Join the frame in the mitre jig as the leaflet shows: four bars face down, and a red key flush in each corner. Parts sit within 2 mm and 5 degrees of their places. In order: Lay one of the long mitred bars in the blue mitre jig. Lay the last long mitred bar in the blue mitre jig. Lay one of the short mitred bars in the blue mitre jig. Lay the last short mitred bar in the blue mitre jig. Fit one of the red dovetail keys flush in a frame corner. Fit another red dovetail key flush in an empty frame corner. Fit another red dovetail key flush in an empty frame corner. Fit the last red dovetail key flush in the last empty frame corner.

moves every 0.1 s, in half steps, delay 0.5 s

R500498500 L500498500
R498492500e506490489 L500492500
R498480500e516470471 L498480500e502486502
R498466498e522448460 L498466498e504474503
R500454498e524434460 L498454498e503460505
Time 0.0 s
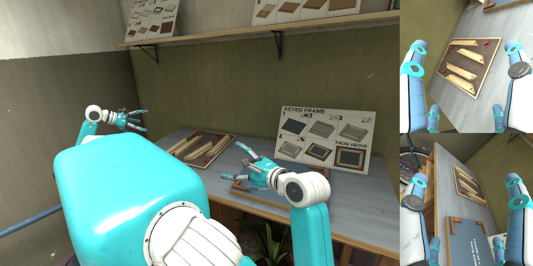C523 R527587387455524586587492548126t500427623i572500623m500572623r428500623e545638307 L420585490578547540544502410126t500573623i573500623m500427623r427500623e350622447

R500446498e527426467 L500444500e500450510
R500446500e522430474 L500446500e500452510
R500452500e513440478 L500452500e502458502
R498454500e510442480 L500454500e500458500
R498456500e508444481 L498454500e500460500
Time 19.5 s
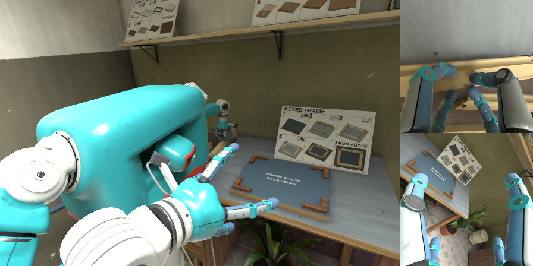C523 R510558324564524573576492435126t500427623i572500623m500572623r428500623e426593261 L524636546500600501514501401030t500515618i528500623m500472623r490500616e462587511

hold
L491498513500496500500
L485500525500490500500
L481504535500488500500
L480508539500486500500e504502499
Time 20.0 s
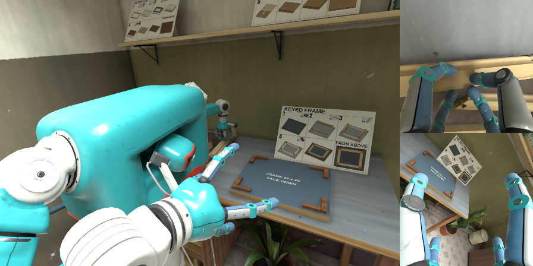C523 R510558324564524573576492435126t500427623i572500623m500572623r428500623e426593261 L524636546500600501515501401030t500515618i528500623m500472623r490500616e462587511

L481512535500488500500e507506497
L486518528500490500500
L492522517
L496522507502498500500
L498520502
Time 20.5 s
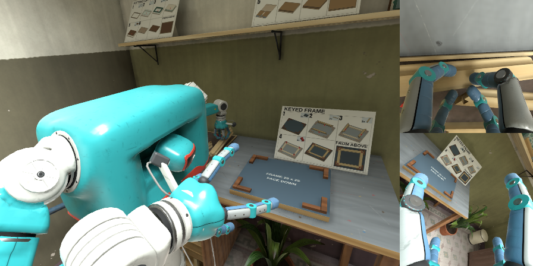C523 R510558324564524573576492435126t500427623i572500623m500572623r428500623e426593261 L521637552499600500521500402030t500515618i528500623m500472623r490500616e462586511

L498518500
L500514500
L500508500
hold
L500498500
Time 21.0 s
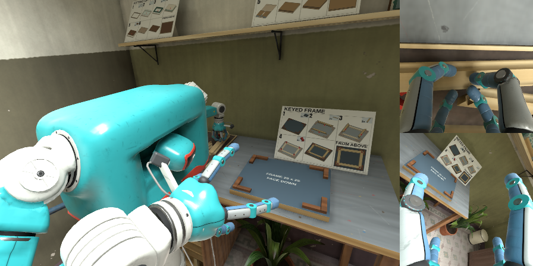C523 R510558324564524573576492435126t500427623i572500623m500572623r428500623e426593261 L518643557499600501528501404030t500515618i528500623m500472623r490500616e464587511

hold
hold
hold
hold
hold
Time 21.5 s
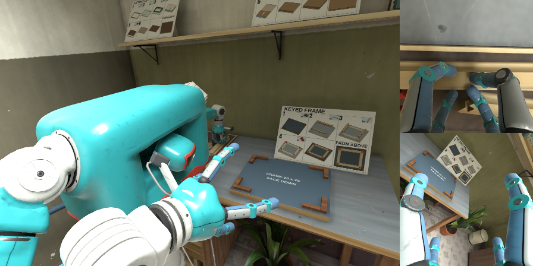C523 R510558324564524573576492435126t500427623i572500623m500572623r428500623e426593261 L518646557499600501528501404030t500515618i528500623m500472623r490500616e464589510

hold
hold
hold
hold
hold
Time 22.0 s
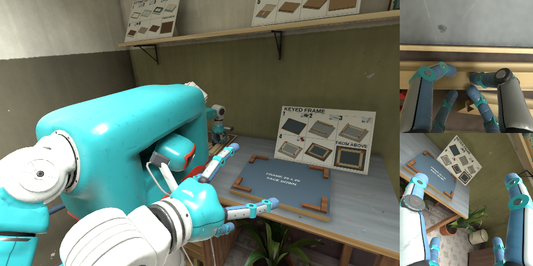C523 R510558324564524573576492435126t500427623i572500623m500572623r428500623e426593261 L518646557499600501528501404030t500515618i528500623m500472623r490500616e464589510

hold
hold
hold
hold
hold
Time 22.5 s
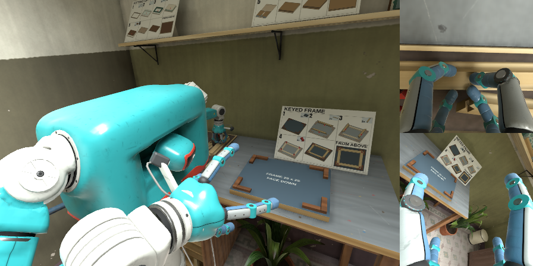C523 R510558324564524573576492435126t500427623i572500623m500572623r428500623e426593261 L518646557499600501528501404030t500515618i528500623m500472623r490500616e464589510

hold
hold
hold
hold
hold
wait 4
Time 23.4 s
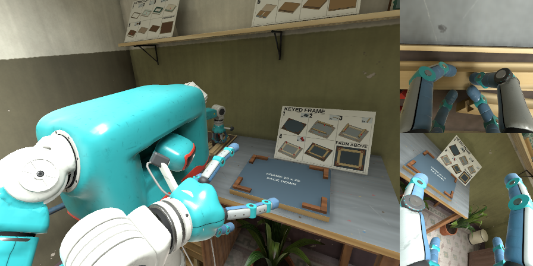C523 R510558324564524573576492435126t500427623i572500623m500572623r428500623e426593261 L518646557499600501528501404030t500515618i528500623m500472623r490500616e464589510

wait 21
L500496500t500501500i480500491m500521491r499500500
L500494500t500507502i488500495m500513495r492500503
Lt500518504i503500499m500498499r478500506
Lt500523505i512500501m500488501r471500507
L500500500498500500500t500519503i514500501m500486501
L502504502m500488501
L502508502i505500500m500495500
L500508500
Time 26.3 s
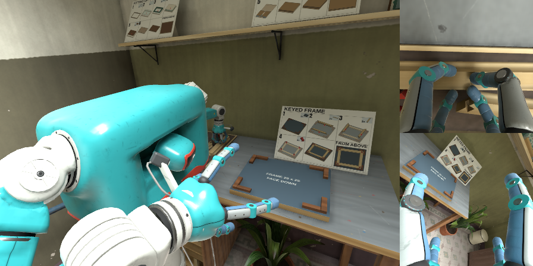C523 R510558324564524573576492435126t500427623i572500623m500572623r428500623e426593261 L518646557499600501528501404031t500517618i528500623m500472623r489500616e464589510

hold
L498500500
hold
hold
Lt500496500i496500500m500504500r504500500
